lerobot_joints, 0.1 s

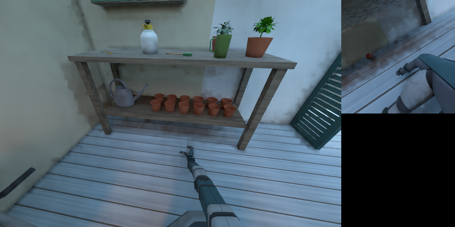R joints 1 118 21 -30 76, 829 30 29, 72 58 -39, 63 -78 0, 96, tips 15 -13 123, 21 95 127, 4 120 121. Torso joints 47. Base. Head 0 34. Camera 28 173 1017, 83 0 -57, 0 -100 0
{"j1.pos": 0.5, "j2.pos": 118.0, "j3.pos": 20.6, "j4.pos": -30.4, "j5.pos": 76.0, "grip.pos": 100, "thumb_x.pos": 15.2, "thumb_y.pos": -12.6, "thumb_z.pos": 122.9, "index_x.pos": 21.1, "index_y.pos": 94.7, "index_z.pos": 127.4, "middle_x.pos": 4.1, "middle_y.pos": 119.6, "middle_z.pos": 121.4, "t1.pos": 47.2, "forward.pos": 0.0, "left.pos": 0.0, "turn_left.pos": 0.0, "pan.pos": 0.1, "tilt.pos": 34.4}

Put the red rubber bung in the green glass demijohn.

{"j1.pos": 0.5, "j2.pos": 117.7, "j3.pos": 21.2, "j4.pos": -30.7, "j5.pos": 76.0, "grip.pos": 100, "thumb_x.pos": 15.3, "thumb_y.pos": -12.6, "thumb_z.pos": 123.2, "index_x.pos": 21.1, "index_y.pos": 101.8, "index_z.pos": 125.3, "middle_x.pos": 4.1, "middle_y.pos": 113.7, "middle_z.pos": 123.4, "t1.pos": 47.3, "forward.pos": 0.3, "left.pos": 0.0, "turn_left.pos": 0.0, "pan.pos": 0.2, "tilt.pos": 34.4}
